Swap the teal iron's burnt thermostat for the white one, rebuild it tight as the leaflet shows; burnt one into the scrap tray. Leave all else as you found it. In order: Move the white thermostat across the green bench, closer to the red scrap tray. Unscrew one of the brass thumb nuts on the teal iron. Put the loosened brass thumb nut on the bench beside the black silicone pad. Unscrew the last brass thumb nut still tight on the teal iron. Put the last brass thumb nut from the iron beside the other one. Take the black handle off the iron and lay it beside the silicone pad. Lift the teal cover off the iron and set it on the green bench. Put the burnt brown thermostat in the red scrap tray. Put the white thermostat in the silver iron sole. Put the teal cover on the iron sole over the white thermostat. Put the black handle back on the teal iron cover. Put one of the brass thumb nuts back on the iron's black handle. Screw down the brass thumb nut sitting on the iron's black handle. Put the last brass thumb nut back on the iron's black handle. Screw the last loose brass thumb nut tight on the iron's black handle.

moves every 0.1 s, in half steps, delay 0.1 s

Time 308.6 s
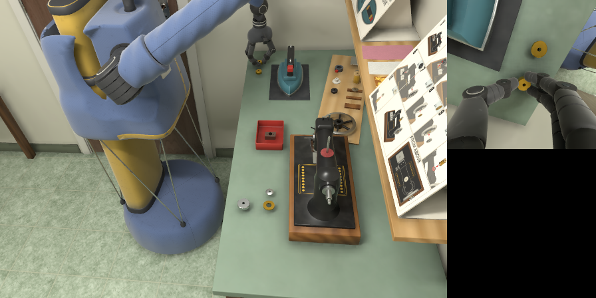C544 R525749644500600500402500481012t500483673i515514675m485521677e519610547

R497454499t500524488i500484493
R497454499t500524489i500485494m500474489
R499462498t500523489i500486494
R500476500
Rt500523489m500475489
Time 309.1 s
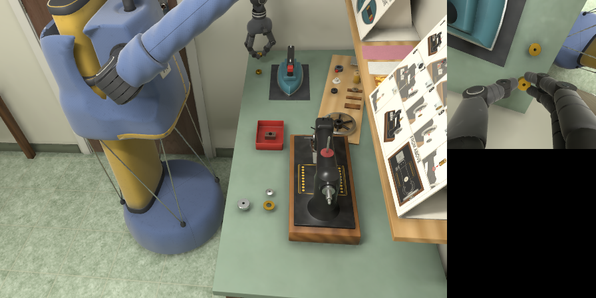C544 R525739644500600500402500481012t500483674i515514676m485520677e516603545

hold
hold
R497482502500482500500t500522490i500486494m500476490
R497462502500462500500
R499442503500446500500
R501428502500432500500m500477490e452438499
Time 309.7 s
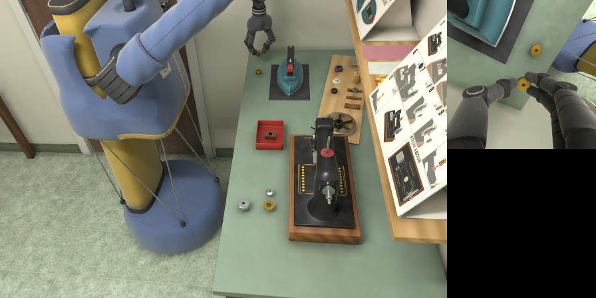C544 R524734644500600500407500463013t500482674i515515676m485520677e512597545

R502418499500420500500e441428497
R501416497500414500500i500486494e438428496
R506422494500412500500t500522490e440436495
R514430491500410500500e443442496
R524440485500412500500e447450495
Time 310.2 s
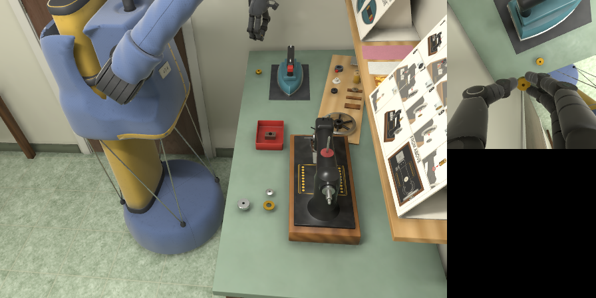C544 R526713643500600500459500409013t500482674i515515676m485520677e495579544

R531448478500410500500e450454496
R538460471500410500500e454462498
R545468467500410500500e458468501
R554476461500412500500e466476503
R560482457500414500500e473480505
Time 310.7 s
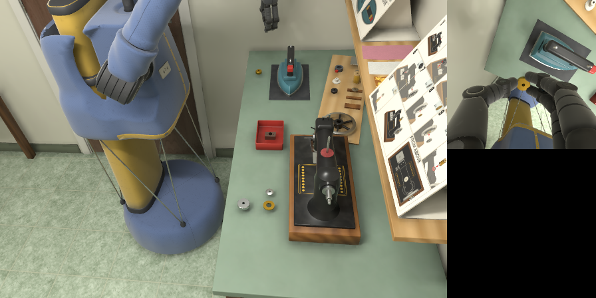C544 R536702636500600500541500409013t500482674i515515676m485520677e482568544

R559490458500420500500
R554496461500428500500e495498503
R548498467502438499500e516510488
R538500474501450497500e532518475
R526500481499464498500e525514484
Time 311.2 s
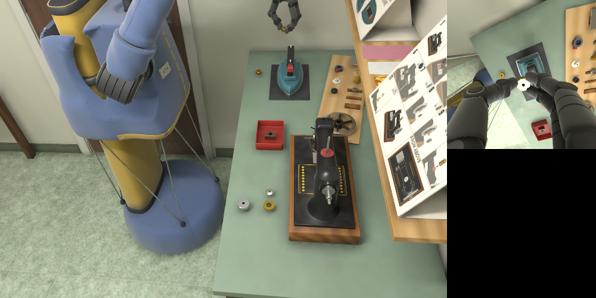C544 R551701626500600501589501454013t500482674i515515676m485520677e483568542

R516498488499478498500
R508496495499486498500
R502498496499492498500
R502500496500494500500
R502500499500496500500t500521490i500487495
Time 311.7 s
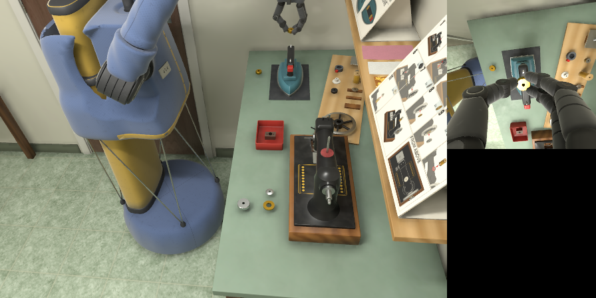C544 R555701623500600500595500470013t500482674i515515676m485520677e483568542

hold
hold
hold
hold
R498508501
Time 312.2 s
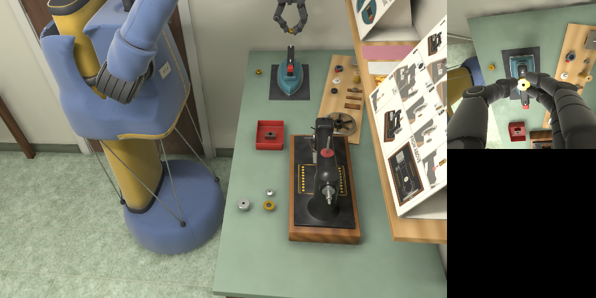C544 R555701623500600500596500471014t500482674i515516676m485520677e483568542

R498520501
R499530503
R498532504
R498530504500498500500
R497526502
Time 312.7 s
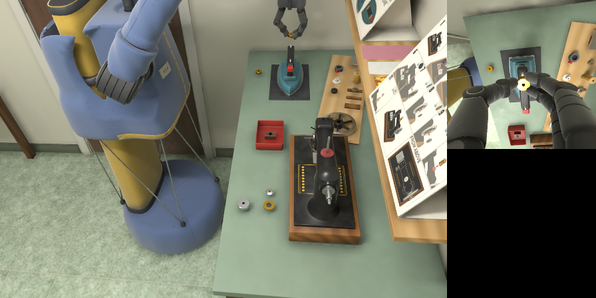C544 R555708624500600500596500471014t500482674i515516676m485520677e487571543

R498522501
R498518501
R498516501
R497514499
R497512499
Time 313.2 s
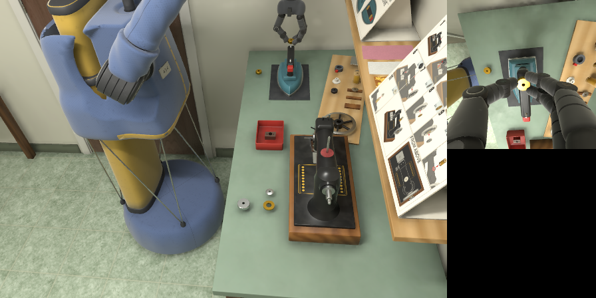C544 R555714624500600500596500472014t500482674i515516676m485520677e490574544

R497510499
R497510499
R497508499
R498504501
R497500499
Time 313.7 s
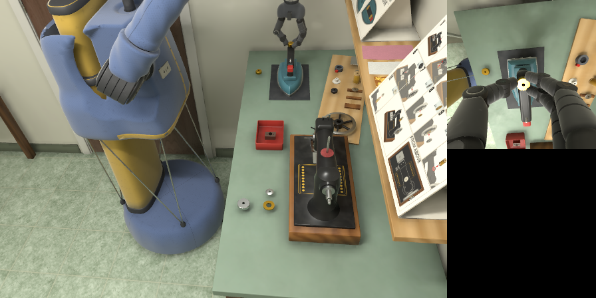C544 R555717624500600500596500472014t500482674i515516676m485520677e491575544

hold
hold
R498500501500546500500
R498500501500590500500
R498500501501606502500
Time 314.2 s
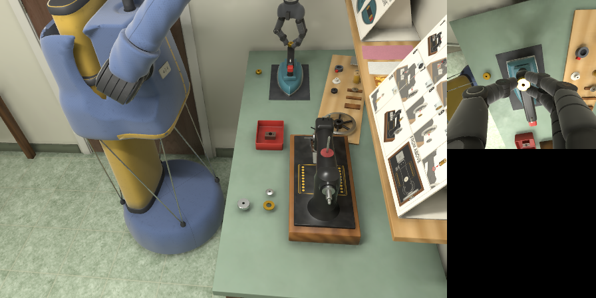C544 R556717624501600500582499443014t500482674i515516676m485520677e494577541

R497500499501608502500
R497500499500608500500e540536470
R497502499500608500500
R496500500501608502500
R496500498501608502500
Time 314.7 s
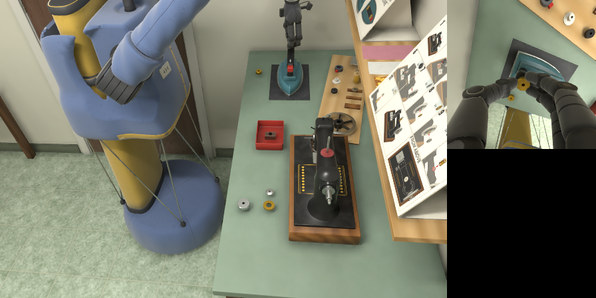C544 R557717624501600500498500400014t500481675i515515676m485519676e505586532

R496502498498608501500e537540479
R496500500498608501500t500523489
R496500500500606500500
R496500500500604500500e532542480
R496500500500604500500
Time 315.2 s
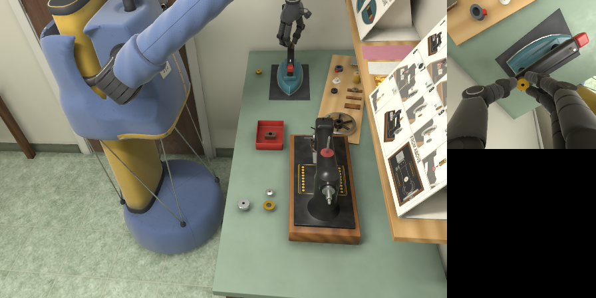C544 R557717623500600500415500447014t500481675i515515676m485519676e513597526

R496500500500602500500
R497500502500602500500e526538488
R497500502500602500500
R497500502500602500500
R497500502501602502500e522538491
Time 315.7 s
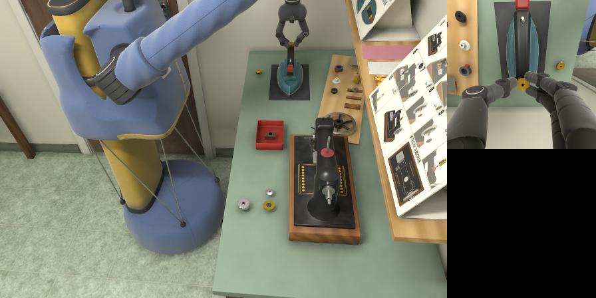C544 R556717622500600500407500538014t500481675i515515676m485519676e520606521

R497500502500602500500
R497500502500600500500
R497500502500598500500
R497498502498598501500e518532498
R499500503498598501500
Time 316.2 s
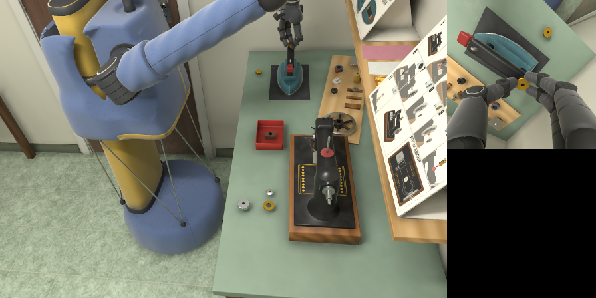C544 R555717622500600500474500597014t500481675i515515676m485519676e525615519

R499500503500592500500e506508501
R498500501500588500500e495490503
R498500501500588500500
R500498500500590500500e509520499
R500500500500590500500e498496504
